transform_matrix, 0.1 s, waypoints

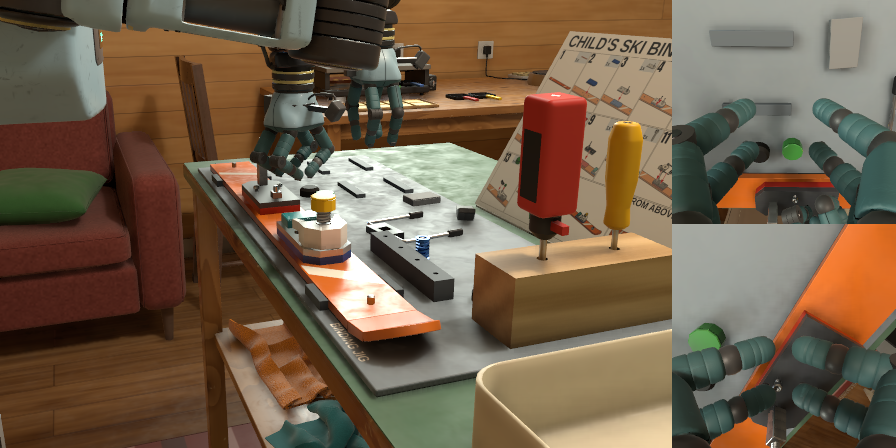R 386 46 876, 0 0 -100, -86 -51 0, 9, tips 18 -13 109, 19 13 109, -19 13 109, -19 -13 109. L 534 100 929, 0 0 -100, 0 -100 0, 39, tips 19 28 131, 19 -28 131, -19 -28 131, -19 28 131. Base. Camera 89 -955 1140, 32 90 -30, 94 -34 0
right matrix: 0.507 -0.862 -0.001 0.386 -0.862 -0.507 0.003 0.046 -0.003 0.000 -1.000 0.876; gripper: 0.009; thumb: 0.018 -0.013 0.109; index: 0.019 0.013 0.109; middle: -0.019 0.013 0.109; ring: -0.019 -0.013 0.109
left matrix: 1.000 0.000 0.000 0.534 0.000 -1.000 -0.001 0.100 0.000 0.001 -1.000 0.929; gripper: 0.039; thumb: 0.019 0.028 0.131; index: 0.019 -0.028 0.131; middle: -0.019 -0.028 0.131; ring: -0.019 0.028 0.131
base: 0.000 0.000 0.000

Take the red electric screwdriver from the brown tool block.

right matrix: 0.498 -0.867 -0.003 0.420 -0.867 -0.498 0.005 -0.070 -0.006 0.000 -1.000 0.931
left matrix: 1.000 0.000 0.000 0.534 0.000 -1.000 0.000 0.099 0.000 0.000 -1.000 0.929; gripper: 0.040; index: 0.019 -0.029 0.131
